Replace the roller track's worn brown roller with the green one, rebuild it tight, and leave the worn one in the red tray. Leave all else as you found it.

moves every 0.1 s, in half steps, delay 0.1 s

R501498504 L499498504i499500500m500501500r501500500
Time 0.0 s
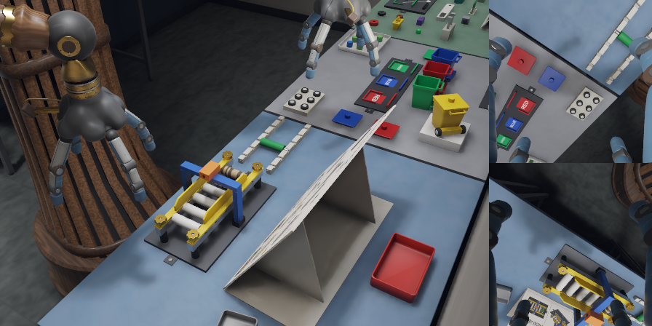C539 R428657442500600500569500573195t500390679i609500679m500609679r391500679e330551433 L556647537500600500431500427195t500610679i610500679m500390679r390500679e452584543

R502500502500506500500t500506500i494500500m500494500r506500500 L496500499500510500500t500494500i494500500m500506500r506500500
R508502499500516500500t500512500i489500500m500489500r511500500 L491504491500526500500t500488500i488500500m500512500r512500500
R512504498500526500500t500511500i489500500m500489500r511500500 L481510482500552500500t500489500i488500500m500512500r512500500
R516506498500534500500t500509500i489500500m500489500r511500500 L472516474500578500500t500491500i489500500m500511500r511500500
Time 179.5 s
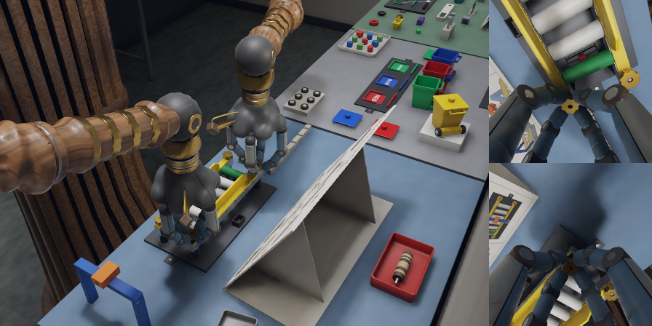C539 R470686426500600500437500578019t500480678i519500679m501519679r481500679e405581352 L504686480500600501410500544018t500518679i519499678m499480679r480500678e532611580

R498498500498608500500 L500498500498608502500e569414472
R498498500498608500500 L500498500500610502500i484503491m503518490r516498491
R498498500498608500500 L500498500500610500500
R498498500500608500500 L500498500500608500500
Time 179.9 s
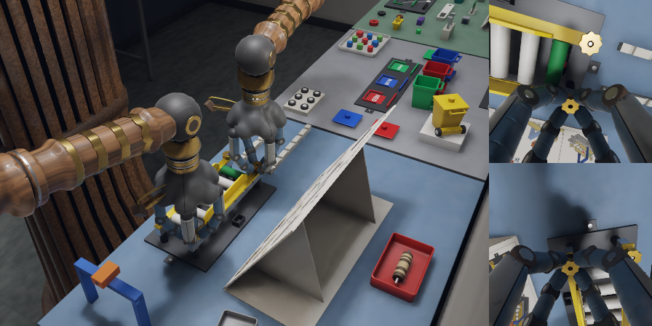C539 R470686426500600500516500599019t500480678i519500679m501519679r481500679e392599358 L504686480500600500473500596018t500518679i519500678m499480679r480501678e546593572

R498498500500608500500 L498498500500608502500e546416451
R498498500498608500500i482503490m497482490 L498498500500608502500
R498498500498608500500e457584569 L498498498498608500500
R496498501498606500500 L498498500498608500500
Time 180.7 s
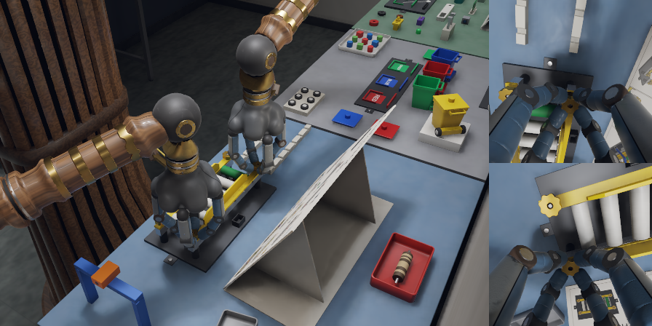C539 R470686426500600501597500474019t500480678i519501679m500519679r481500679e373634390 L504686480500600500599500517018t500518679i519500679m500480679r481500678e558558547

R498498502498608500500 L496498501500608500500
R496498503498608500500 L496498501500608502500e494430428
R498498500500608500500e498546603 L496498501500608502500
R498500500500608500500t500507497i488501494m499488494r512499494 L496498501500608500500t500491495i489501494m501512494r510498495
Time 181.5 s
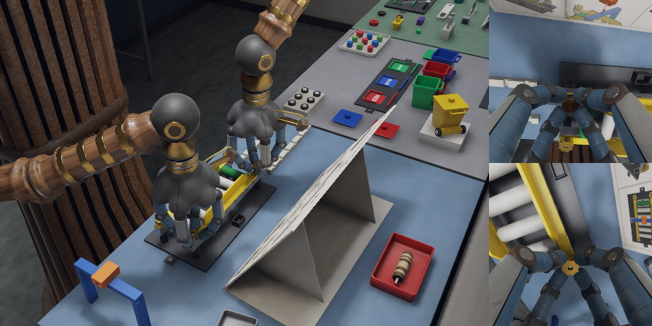C539 R470686426500600501484501401022t500479679i521500680m501520680r479500680e371649423 L504686480501600500526500403022t500520680i521500679m500478679r479500678e554535522

R500500502500394500500t500498499i502500499m500502499r498500499 L501500504500394502500t500503500i501500499m499498499r497500500
R500500502500390500500t500494499i507499499m500508499r493500499 L498500502500390500500t500508499i506499499m499494499r493500500
R498498502500390500500t500493500m501508500r494500500 L498500500500390498500t500509500i508499500m499492500r492500501
R496498501502392500500t500496500m500506500 L498500500500392498500t500505500i506499501m500495501
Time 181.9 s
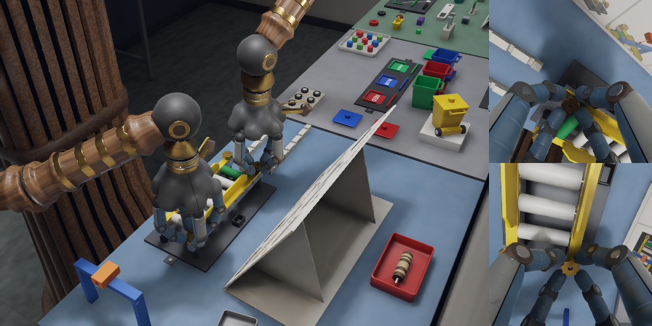C539 R470686426500600499567500426034t500473678i527500678m500526678r474500678e371642403 L504686480500600500592500461035t500528679i526500678m500473678r474500678e558550539

R498498500502392500500t500499501 L498500502500392500500t500501500i502500501r497500501e499568567
R498498500502392500500 L498500502500392500500r500500501
R499500504502392500500 L500500502500394498500m500501500
R498500502502392500500e533430417 L498500502500394498500r501500500
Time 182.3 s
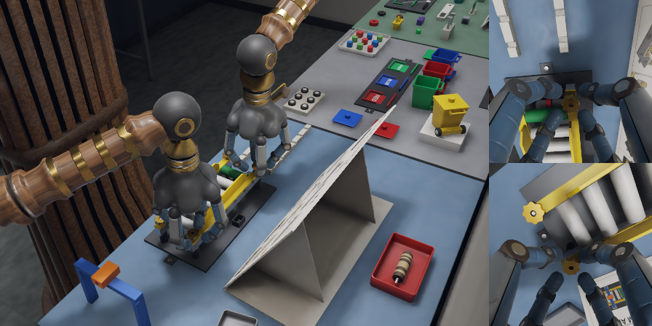C539 R469686426500600499599500489038t500471679i528500678m500529678r472500679e377627381 L504686480499600500595500532038t500529679i529500679m500471679r471500679e557566555

R498498500502392500500 L498500502500392500500
R498498500502392500500 L498500500500392500500e475574550
R498498500502392500500 L498500500500392498500m499499500
R498500500502392500500 L498500500500392498500
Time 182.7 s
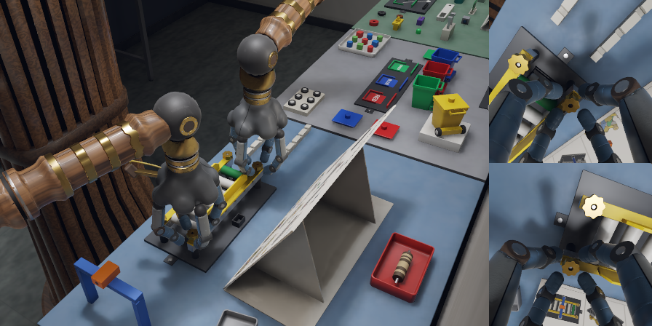C539 R470686426500600499567500574038t500471679i529500678m500529678r472500679e386610365 L504686480499600500530500595037t500529679i528500679m500472679r472500679e551583567

R498498500502392500500 L498500500500392500500
R496498503502392502500m502500501 L498500500500392500500e452578535
R496500503500392500500 L498500502502394498500
R498500502500392500500 L498498502502394498500
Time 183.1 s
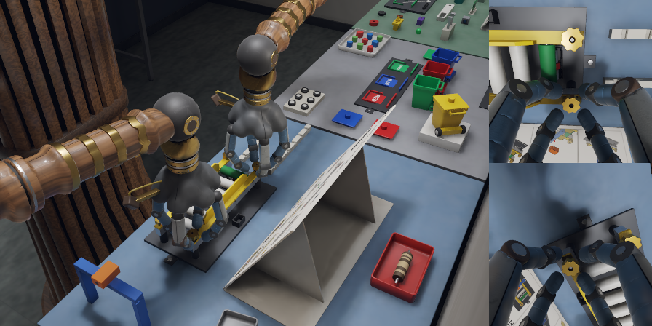C539 R469686426500600500489500599038t500471679i529500678m500529679r472500679e398591355 L504686480499600500449500586037t500529679i528500679m500472679r472500679e540601576

R498498500500392500500 L496500501500392498500
R500496500502392500500 L498500500500392498500e428580522
R498498500502394500500 L498500500500392500500i502498500
R498500500500394500500 L498500500502392500500
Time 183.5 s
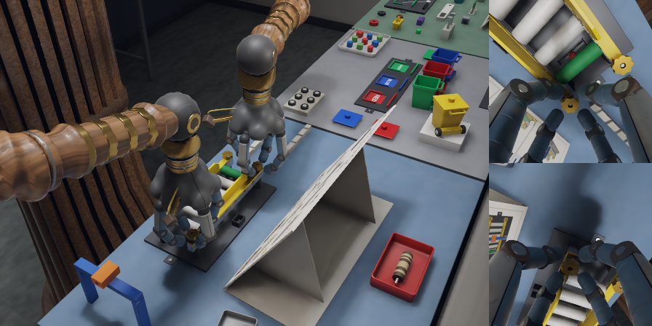C539 R470686426500600500425500566037t500471679i529500678m500528679r472500679e412573351 L504686480499600500405499530037t500529679i528501679m500472679r472500679e523620583

R498498500500392500500e563428503 L496500501502392498500e415572500
R496498503500392502500i500500501r497503501 L498500502502392498500
R498498502500392500500 L498500502502394498500
R500498502500392500500t500504500i497500500m500496500r503500500 L498500500502394498500t500496500i497500500m500503500r504500500
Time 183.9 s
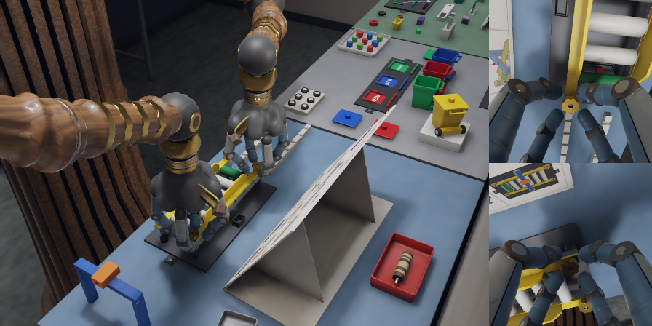C539 R469686426500600500402500479037t500471679i529500679m500528679r472500679e427556353 L504686480499600500420499440037t500529679i528500679m500472679r472500679e502636582

R498498500500392500500t500505500i494500500m500494500r505500500 L498500500502392498500t500495500i495500500m500505500r506500500e406556477
R498498500500406502500t500505500 L498500500502406498500t500495500
R498498500500448502500t500505500i494500500m500494500r505500500 L496500501502448498500t500495500i495500500m500505500r506500500
Rt500505500i494500500m500494500r505500500 Lt500495500i495500500m500505500r506500500
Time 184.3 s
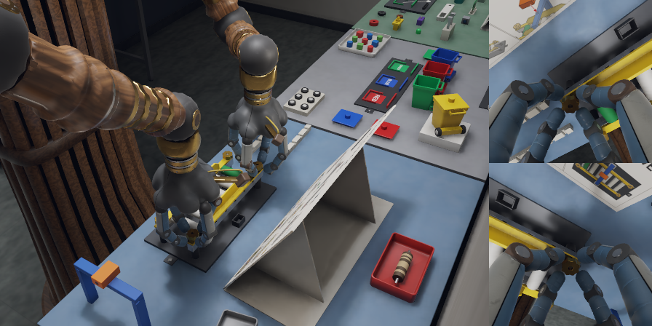C539 R469686426500600500435500424026t500477679i523500679m500523679r477500679e439544358 L504686480499600500473500404026t500523679i524500679m500477679r478500679e485645578

Rt500505500i494500500m500494500r505500500 L498498500t500495500i495500500m500505500r506500500
Rt500500499i499500499m500498499r505500500 L498498500500502498500t500495500i495500500m500501500r502500499
R498500500500514500500t500504498i494500497m500494497r505500498 L498500502500514498500t500497498i495500497m500506497r507500496
R498502502500556500500t500509495i487500493m500487493r511500494 L498500502500556500500t500493495i488500493m500513493r514500492
